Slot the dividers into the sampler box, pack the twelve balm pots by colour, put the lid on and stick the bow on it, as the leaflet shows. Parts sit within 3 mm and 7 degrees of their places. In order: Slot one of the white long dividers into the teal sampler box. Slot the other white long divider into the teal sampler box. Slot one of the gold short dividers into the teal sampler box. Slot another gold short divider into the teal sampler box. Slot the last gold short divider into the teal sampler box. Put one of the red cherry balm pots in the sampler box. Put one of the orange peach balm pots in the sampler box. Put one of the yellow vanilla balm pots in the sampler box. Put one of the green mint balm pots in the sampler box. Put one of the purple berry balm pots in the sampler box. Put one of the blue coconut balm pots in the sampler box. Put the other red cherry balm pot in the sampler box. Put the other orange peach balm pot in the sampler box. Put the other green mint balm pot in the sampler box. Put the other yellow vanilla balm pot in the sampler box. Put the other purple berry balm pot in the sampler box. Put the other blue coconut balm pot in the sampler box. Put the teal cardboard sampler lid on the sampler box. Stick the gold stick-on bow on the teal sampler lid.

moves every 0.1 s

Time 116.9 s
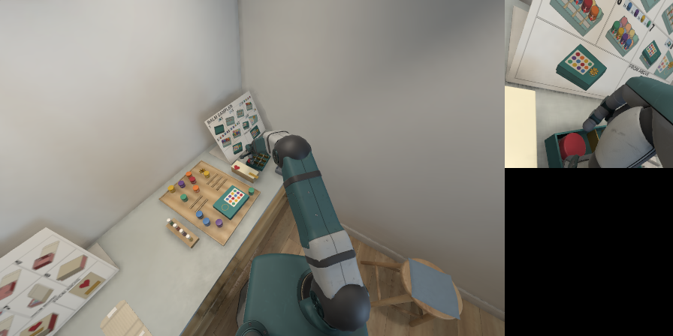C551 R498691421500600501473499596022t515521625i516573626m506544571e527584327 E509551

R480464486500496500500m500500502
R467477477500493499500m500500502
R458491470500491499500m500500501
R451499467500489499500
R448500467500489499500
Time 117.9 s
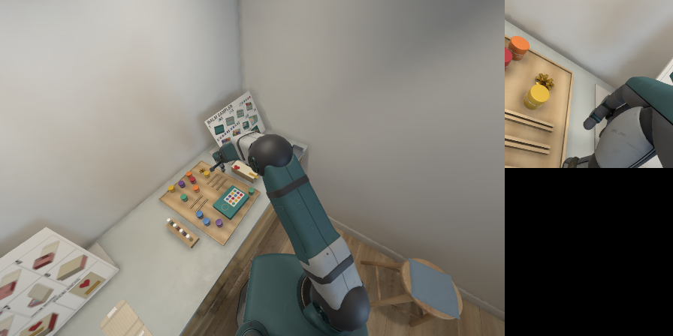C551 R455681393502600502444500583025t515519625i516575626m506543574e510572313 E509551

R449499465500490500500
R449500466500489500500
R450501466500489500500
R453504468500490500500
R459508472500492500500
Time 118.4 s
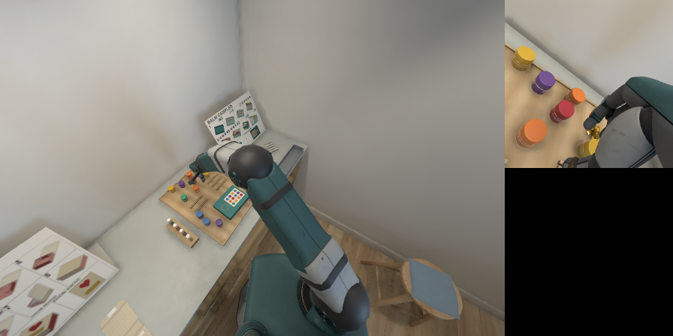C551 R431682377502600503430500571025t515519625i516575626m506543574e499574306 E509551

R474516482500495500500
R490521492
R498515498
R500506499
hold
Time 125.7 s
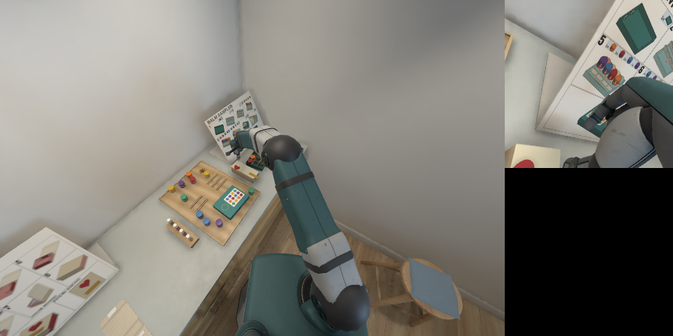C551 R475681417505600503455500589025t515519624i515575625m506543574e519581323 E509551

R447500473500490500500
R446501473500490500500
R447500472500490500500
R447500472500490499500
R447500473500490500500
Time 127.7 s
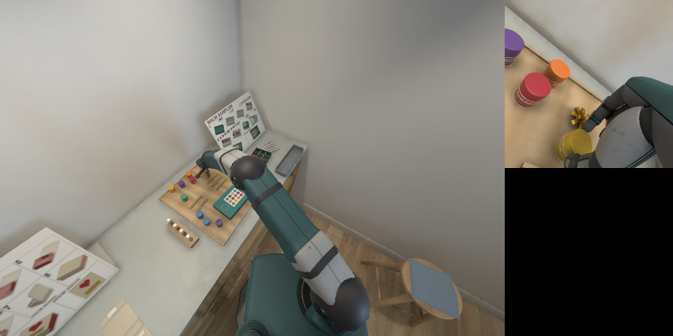C551 R434695397505600504433500574018t515524624i515571625m506543574e498593317 E509551

Rt500504500i500495500
Rt500504500i500495500
Rt500502499i500498499
R501498500t500506498i501495498m500500498
R501486500i501494498m500500497
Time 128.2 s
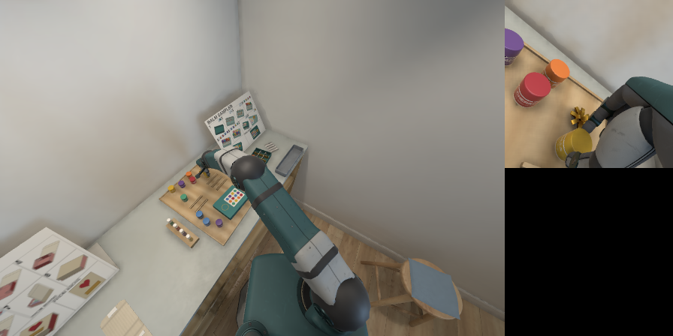C551 R435694397505600504433500574015t515526624i515569625m506543573e498593317 E509551

R502471501m500500497
R509462505500501500500m500500497
R519464511500503500500m500500497
R532476520500506500500t501506499m500500497
R543491525500508500500
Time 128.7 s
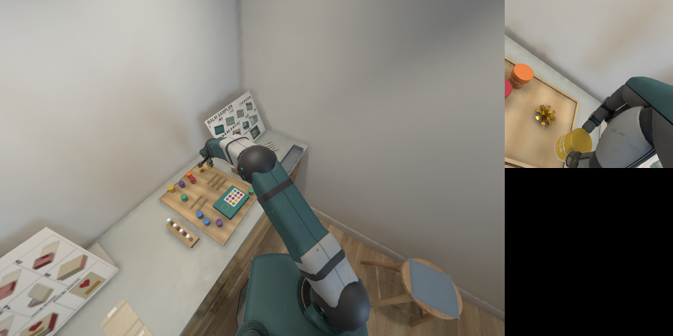C551 R444679402505600505437500578015t515526624i515569625m507543568e504583316 E509551

R547499527500509500500m500500497
R548500527500509500500
R548500527500509500500
R548500528500508500500m500501498
R548500528500508499500
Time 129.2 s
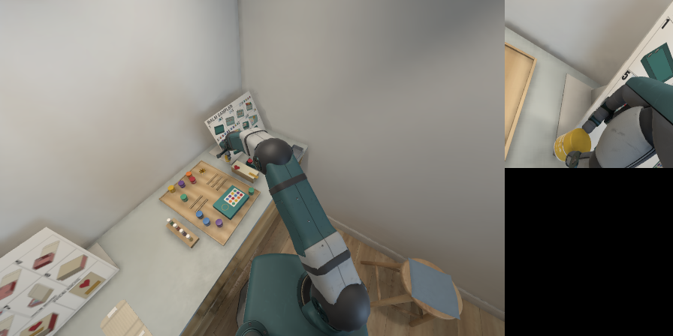C551 R468679416506600504450500586015t516526624i515569625m507544565e514582321 E509551

R548499528500508500500
R549499528500509500500
R549500529500509500500
R550500529500508500500
R549500529500508500500
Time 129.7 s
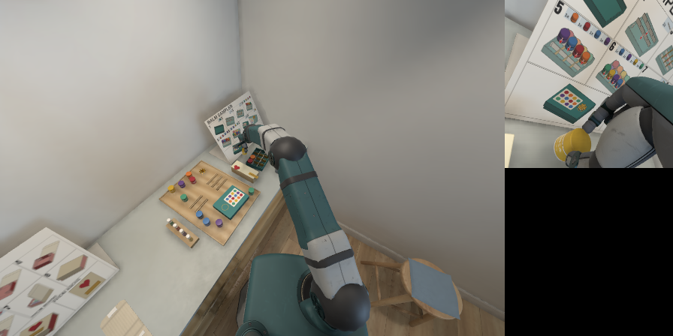C551 R492679430506600502463500593015t516526624i515569625m507544564e524586327 E509551

R547502527500507500500
R542506523500507500500
R527515514
R511520506
R502515501
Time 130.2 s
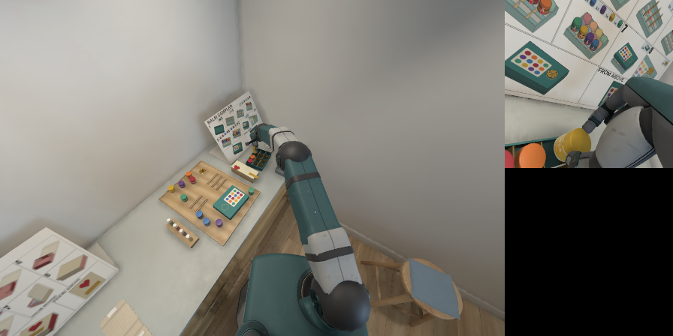C551 R506685438507600501471501596015t516526624i515569625m507544564e530594332 E509551

hold
hold
hold
R500501499501499499500
R501503498
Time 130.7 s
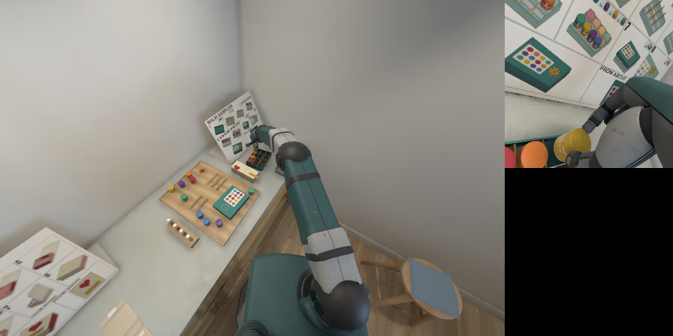C551 R506686437507600502470500595015t516526624i515569625m507544564e531595332 E509551

R501507499501499499500
R500512500
R499515500
R499514499
R500513500
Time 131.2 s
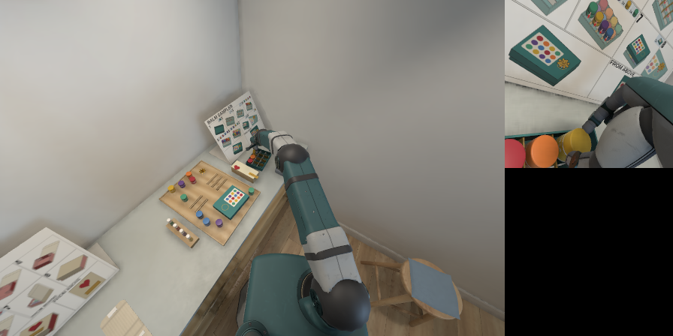C551 R506692437508600503469500595015t516526624i515569625m507544564e530598333 E509551

R500514500500500500500
R500510500
hold
hold
hold
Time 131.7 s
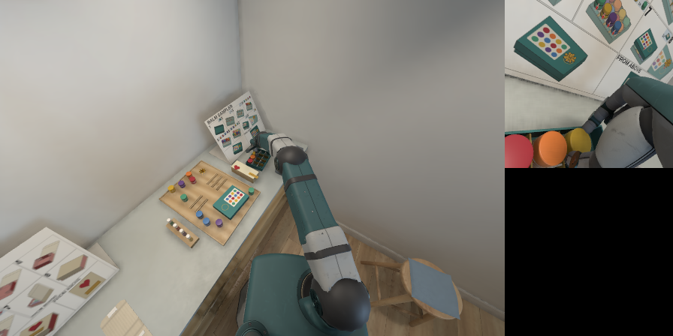C551 R506696437508600503469500595015t516526624i515569625m507544564e530601334 E509551

hold
hold
Rt500504499i500496499
Rt500501500i500499500
Rt500499500i500501500
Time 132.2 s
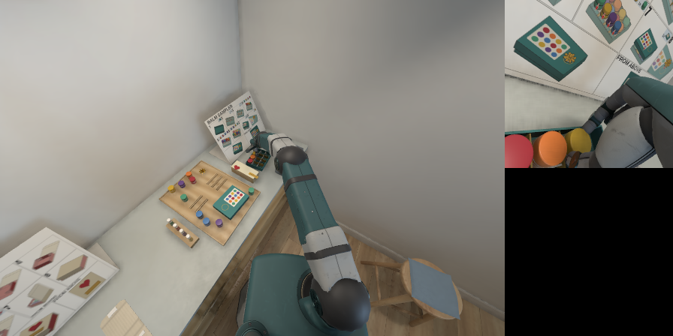C551 R506696437508600503469500595016t515526624i515569625m507544564e530600334 E509551

Rt500498500i500502500
Rt500498500
hold
R500498500i500499500
R500486500t500498500i500501500m500499504
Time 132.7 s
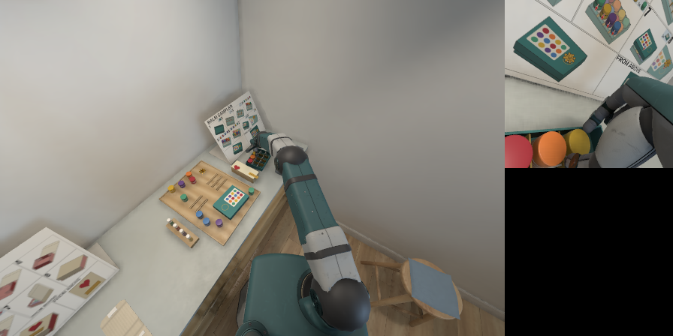C551 R506695437508600503469500595019t515524624i515570625m507544564e530600334 E509551

R499473499t500496500i500503500m500499507
R491464492500499500500t500496500m500499507
R482464484500497500500i500503500m500500506
R469476474500494500500t500498500
R461491467499493500500
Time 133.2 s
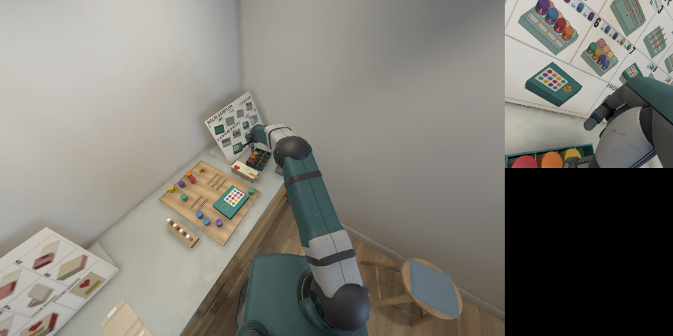C551 R497681430507600504464499593024t515520624i515574625m507543573e528586329 E509551

R456500463499492500500m500500501
R455501462499492500500
R455501462500491500500
R454501462500491500500
R453500462499491500500
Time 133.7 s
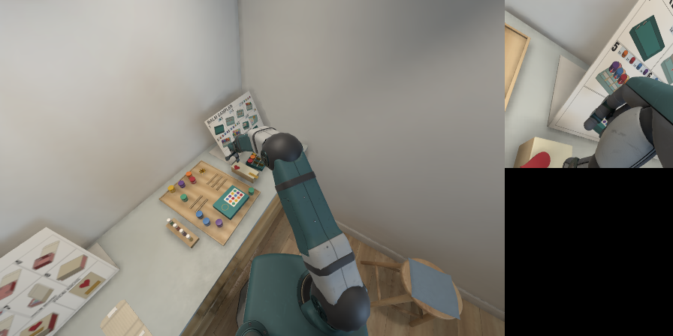C551 R474681411507600505450499587025t515519624i515574625m507543574e518577321 E509551

R452500461499491500500
R452499461499491500500
R453499461500491500500
R455499462500491500500
R455499462500490500500
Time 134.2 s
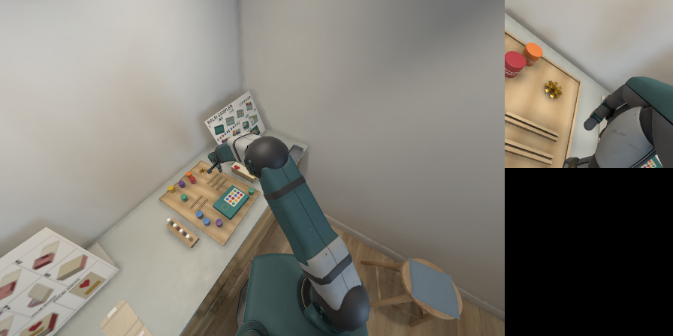C551 R451681392506600505436500577025t515519624i515574625m507543574e508573313 E509551

R454500461499490500500
R453499460499491500500
R454500460500491501500
R454500461500490501500
R454500461500490500500
